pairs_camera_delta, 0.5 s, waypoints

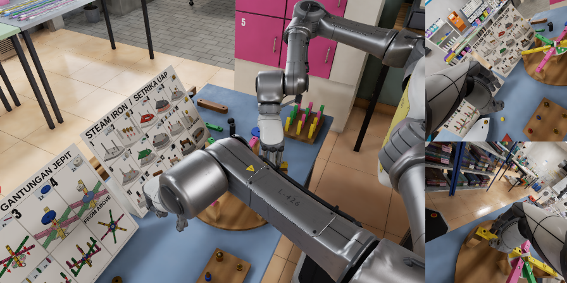R 179 64 987, 3 78 63, -5 63 -78, 10, tips 16 34 134, 26 60 136, 7 61 135, -11 47 60. L -79 154 679, 2 75 66, 61 51 -61, 32, tips 15 -27 134, 25 -75 135, 7 -75 135, -11 -44 71. Base. Camera 804, -2 -76 -66

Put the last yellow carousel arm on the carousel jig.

R: position x=+0 y=+4 z=+4 rotation rx=+0.0 ry=+0.0 rz=+0.0 grip=-10 thumb thumb_x=+3 thumb_y=+29 thumb_z=-11 index index_x=-4 index_y=-15 index_z=-6 middle middle_x=-1 middle_y=-12 middle_z=-6 ring ring_x=+0 ring_y=+0 ring_z=+0 | L: position x=+0 y=+0 z=+0 rotation rx=+0.1 ry=-0.2 rz=-0.3 grip=-1 thumb thumb_x=+0 thumb_y=+1 thumb_z=+0 index index_x=+0 index_y=+1 index_z=+0 middle middle_x=+0 middle_y=+0 middle_z=+0 ring ring_x=+0 ring_y=+0 ring_z=+0 | base forward=+1 left=+0 turn_left=+0.0
